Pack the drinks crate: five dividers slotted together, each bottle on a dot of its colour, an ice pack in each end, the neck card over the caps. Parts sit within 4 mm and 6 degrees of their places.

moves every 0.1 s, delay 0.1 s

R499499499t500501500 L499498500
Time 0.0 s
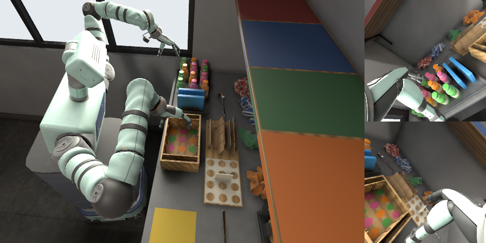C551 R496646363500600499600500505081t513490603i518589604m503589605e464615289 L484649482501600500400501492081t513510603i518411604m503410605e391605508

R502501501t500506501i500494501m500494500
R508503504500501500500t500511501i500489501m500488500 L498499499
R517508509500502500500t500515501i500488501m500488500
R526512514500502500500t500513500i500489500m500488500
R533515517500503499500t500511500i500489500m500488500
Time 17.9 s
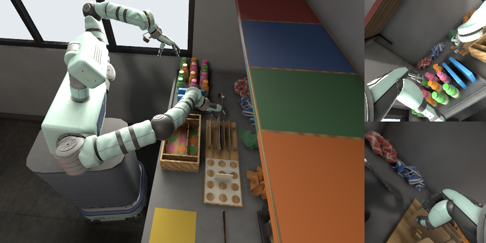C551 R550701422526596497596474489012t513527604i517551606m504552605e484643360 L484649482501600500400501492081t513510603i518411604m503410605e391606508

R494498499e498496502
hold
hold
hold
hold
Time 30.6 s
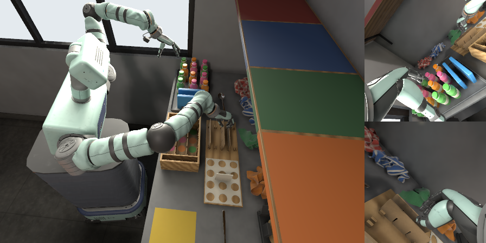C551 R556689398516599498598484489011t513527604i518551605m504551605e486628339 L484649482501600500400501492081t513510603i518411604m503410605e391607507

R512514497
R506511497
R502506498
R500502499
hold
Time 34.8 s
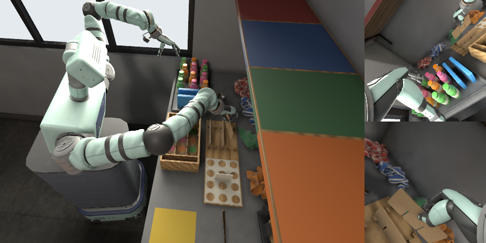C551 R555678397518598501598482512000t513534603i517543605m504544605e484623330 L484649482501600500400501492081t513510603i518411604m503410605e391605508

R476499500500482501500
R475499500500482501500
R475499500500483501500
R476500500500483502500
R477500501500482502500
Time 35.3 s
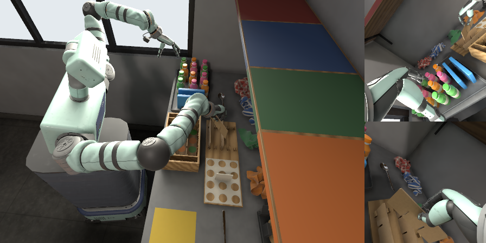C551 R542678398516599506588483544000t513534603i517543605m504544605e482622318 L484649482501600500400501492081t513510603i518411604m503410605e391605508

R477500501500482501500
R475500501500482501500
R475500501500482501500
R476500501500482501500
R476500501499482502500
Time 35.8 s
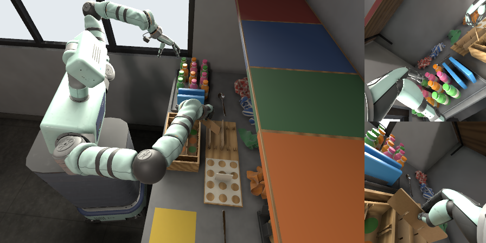C551 R531678399512599510571484569000t513534603i517543605m504544605e480623311 L484649482501600500400501492081t513510603i518411604m503410605e391605508

R476500501499482502500
R478500502500483501500e496490499 Le503500501
R486500500500489501500e492475507
hold
hold
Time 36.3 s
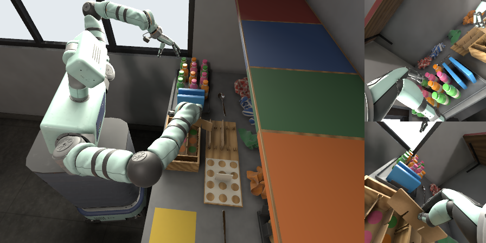C551 R520678400508599512548486587000t512534603i517543605m504544605e478618309 L484649482501600500400501492081t513510603i518411604m503410605e391605508

hold
hold
R498498499
Rt505526487m500489494
hold
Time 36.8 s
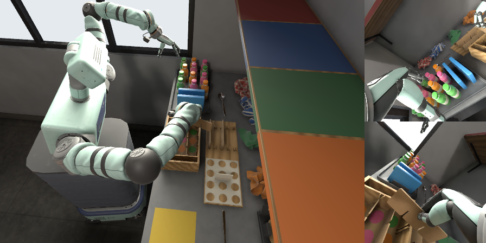C551 R520678400507599512547486587000t512534603i517543605m504544605e477617309 L484649482501600500400501492081t513510603i518411604m503410605e391606508

hold
hold
R498498499501502499500
R497498498501506499500
R496498495500510500500
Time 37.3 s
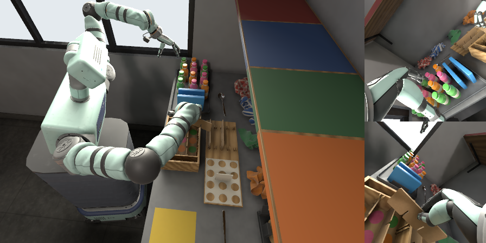C551 R520678400508599512550485586000t513534604i517543605m506544605e476616309 L484649482501600500400501492081t513510603i518411604m503410605e391606508

R495498494499514500500
R495498494499516500500
R496498494500517500500
R496498494500517500500e497491506
R496497494500517500500
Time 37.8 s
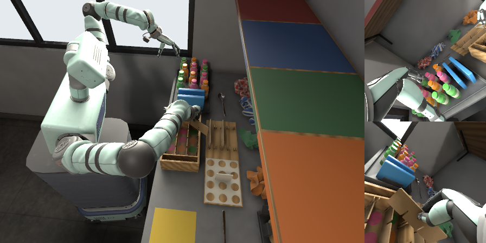C551 R518678397510599509569486571000t513534604i517543605m506544605e474610311 L484649482501600500400501492081t513510603i518411604m503410605e391606508

R495497494500517500500t504526486i498480490m499489493
R495498494500517500500
R495498494500517500500
R495498494500517500500m503495498
R495498494500517500500
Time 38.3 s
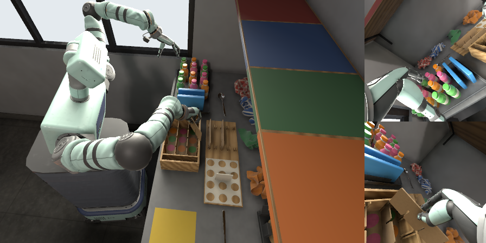C551 R516677394513599506589486544000t513534604i518543606m501543604e472606314 L484649482501600500400501492081t513510603i518411604m503410605e391605508

R494498494500517500500
R494497494500517500500m501491495
R495497494500517500500m501489494
R495498494499517500500
R496498494499517500500
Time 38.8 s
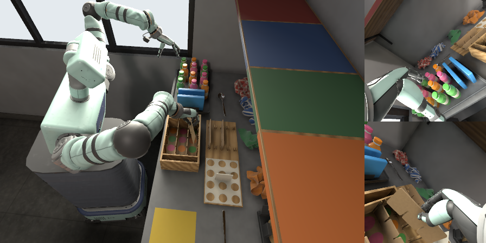C551 R514677391514599502598486513000t513534604i518543606m504544605e471602320 L484649482501600500400501492081t513510603i518411604m503410605e391605508

R496497494500517500500m497487492
R495497494500518500500
R495498494500517500500
R495498494500517500500
R495499494500517500500i497481490m499489493
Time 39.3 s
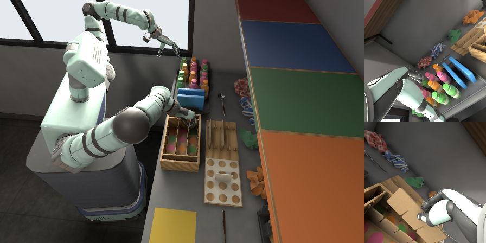C551 R511676387514599498597486480000t514534604i518543606m506543605e470599329 L484649482501600500400501492081t513510603i518411604m503410605e391605508

R495500494499517500500
R496500494499517500500m500490494
R496500494500517500500i497480490m502494497
R496500494500517500500
R496500494500517500500m499489494
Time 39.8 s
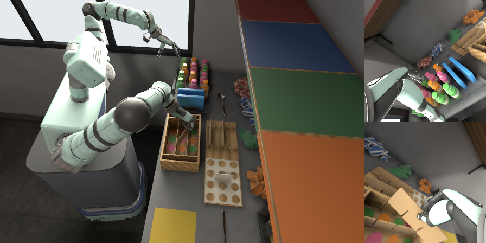C551 R509677384512599493585486449000t514534604i518543606m505543605e470598336 L484649482501600500400501492081t513510603i518411604m503410605e391605508

R496500493500517500500
R496501493500517500500m501491495
R496501494500517500500t503526486m502494496
R496500494500517500500
R496500494500517500500i497479489m501492495
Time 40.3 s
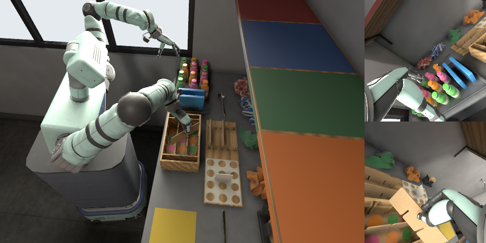C551 R507678381509599490563486424000t514534604i518544606m503543605e470599342 L484649482501600500400501492081t513510603i518411604m503410605e391605508

R496500493500517500500
R496500493500517500500
R496500494500517500500
R495501494500517500500
R495501493500517500500
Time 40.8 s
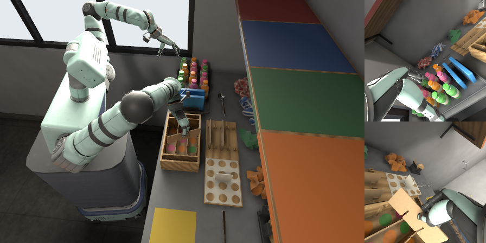C551 R505679378505599488535487407000t514534603i518543606m502543605e471601346 L484649482501600500400501492081t513510603i518411604m503410605e391605508

R496500493500517500500t502525486m502492496
R496500493500517500500
R496500494500516501500
R496500494500515501500
R497499495500511500500t502525487m501490494
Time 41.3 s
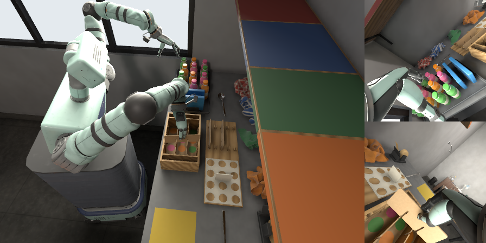C551 R503680376500599487503487401000t513534603i518543606m503544605e473604347 L484649482501600500400501492081t513510603i518411604m503410605e391605508

R498499497500507499500
R498499498
hold
hold
hold
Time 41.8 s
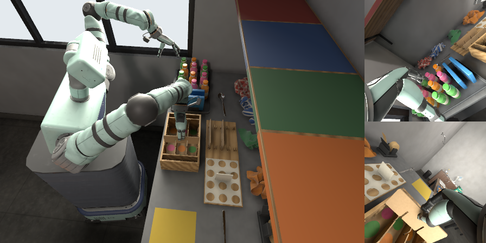C551 R502680375499599487491487401000t513534603i518543606m505544605e473605346 L484649482501600500400501492081t513510603i518411604m503410605e391605508

hold
hold
R499499498
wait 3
R499500500499501500500
R498501500498501500500
R498502501496501500500
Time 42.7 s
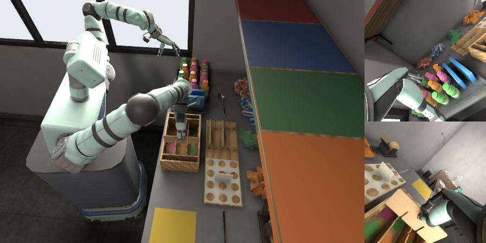C551 R502680374499599486491486401000t513534603i518543606m505544605e474605347 L484649482501600500400501492081t513510603i518411604m503410605e391605508

R499502501494502499500
R499502501495502499500
R499501500497501499500
hold
hold
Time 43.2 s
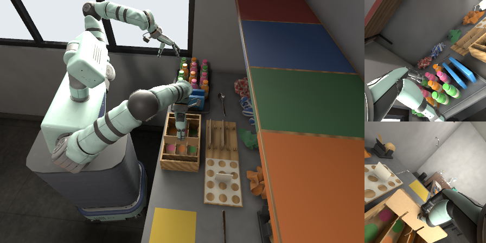C551 R502682375499597478488478403000t513534603i518543606m505544605e473607353 L484649482501600500400501492081t513510603i518411604m503410605e391605508

R499499498500500500500t503525487m499489493
R499500498
R499501499500500501500
R498501499499500501500m497488493
R498503498
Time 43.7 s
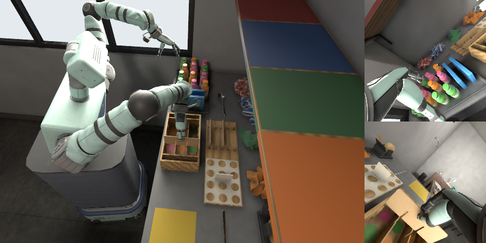C551 R502682375498597477488477403000t514534603i518543606m507544605e473607353 L484649482501600500400501492081t513510603i518411604m503410605e391605508

R499505498
R499506499
R499506499
R500507499
R501508499
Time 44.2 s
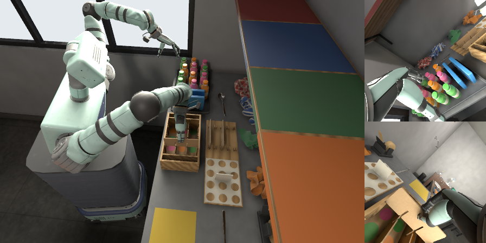C551 R501685375498597477488476404000t513534603i518543606m506544605e475609353 L484648482501600500400501492081t513510603i518411604m503410605e391605508

R501510498
R501512498
R501517498t504526486m498490495
R502522497
R502522497
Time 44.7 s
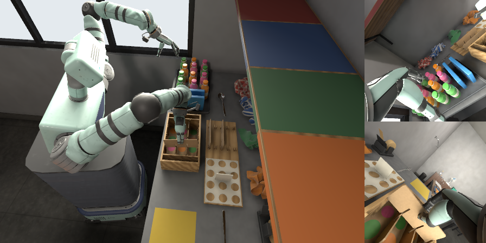C551 R501689375499597477488477404000t513535603i518543606m506544605e476612354 L484648482501600500400501492081t513510603i518411604m503410605e392605508

R501520497
R500520497
R500520497
R500519497
R500517497
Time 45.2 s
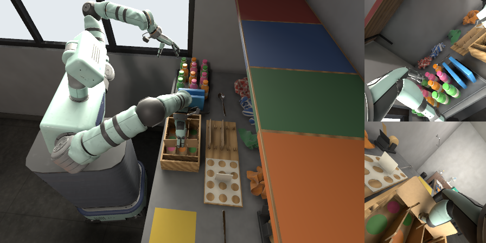C551 R502696375499597477488477404000t512536603i518544606m503545605e478617354 L484649482501600500400501492081t513510603i518411604m503410605e392605508

R500514498
R500512498
R500512497
hold
hold
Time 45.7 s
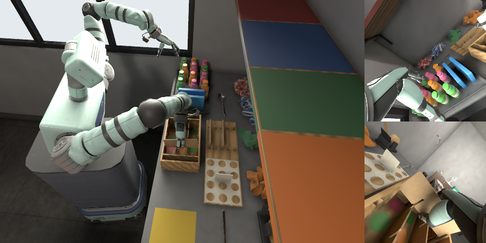C551 R502699375499597477488477404000t512536602i519545606m503545606e479619355 L484649482501600500400501492081t513510603i518411604m503410605e392605508

hold
R500508497
R500506498
R499504498
R499501498
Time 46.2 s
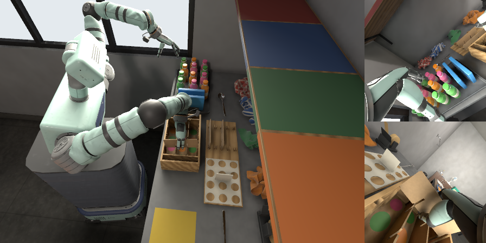C551 R502699375499597477488477404000t512536602i519545606m503546606e479619355 L484649482501600500400501492081t513510603i518411604m503410605e392606508

R499499499500500501500
R499498499500501502500
R500497499501500503500
R500496499501500504500
R499495499501500504500
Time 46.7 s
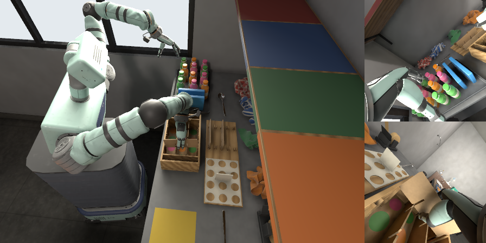C551 R502698375495597477488477403000t512536602i519544606m503545606e479618355 L484649482501600500400501492081t513510603i518411604m503410605e391606508

R499496499501500504500
R499496499501500504500
R499497498501500504500
R499497498501500504500
R499498498501500503500
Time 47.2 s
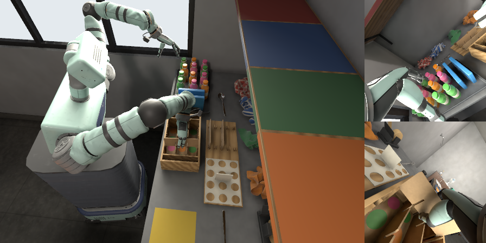C551 R501696375488597479490477403000t512536602i519544606m503545606e479618355 L484648482501600500400501492081t513510603i518411604m503410605e391605508

hold
R499499499
hold
hold
R499500499500499501500
R499501499500499503500
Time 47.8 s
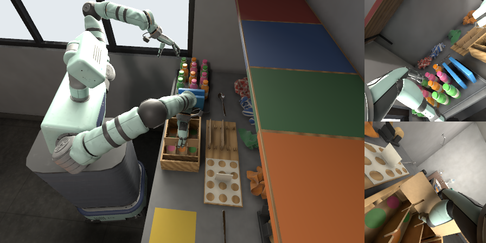C551 R501696375485597479491478403000t512536603i519544606m503545606e479618354 L484648482501600500400501492081t513510603i518411604m503410605e391605508

R498502499
R498504499
R499505499
R499505498
R499504498
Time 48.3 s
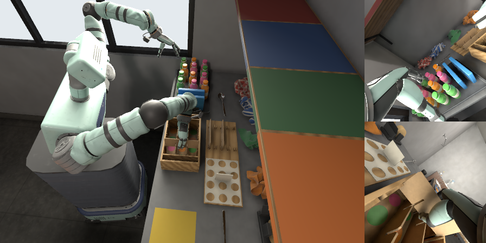C551 R501699375482596479492477403000t512536603i519544606m503545606e479619355 L484649482501600500400501492081t513510603i518411604m503410605e391605508

R499502499
hold
hold
hold
R499500499
hold
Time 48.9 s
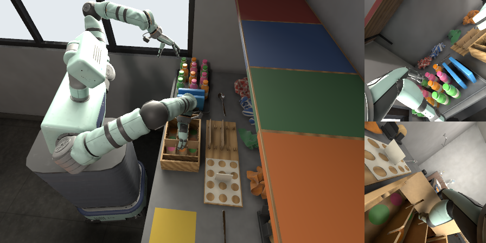C551 R501700375482596479492478403000t512536603i519544606m503545606e480620355 L484649482501600500400501492081t513510603i518411604m503410605e391605508

R499501499500500499500
R499502499
R499503499500500499500
R499504500
R499505500
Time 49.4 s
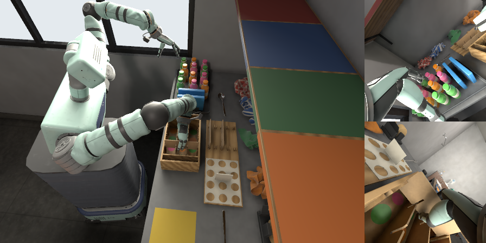C551 R501702375484596479492477403000t512536603i519544606m503545606e480621355 L484649482501600500400501492081t513510603i518411604m503410605e391605508

R499505499
R499506499
R499506499
R499506499
R499505499
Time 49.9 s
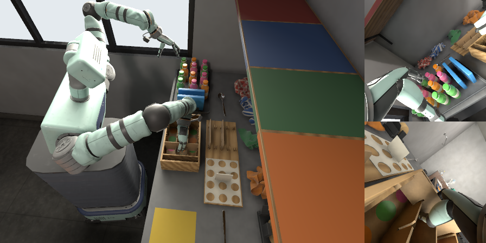C551 R501706375484596479492477403000t512536603i519544606m503545606e481625356 L484649482501600500400501492081t513510603i518411604m503410605e391605508

R499504499
R499502499
R499500499
hold
R499499499
hold
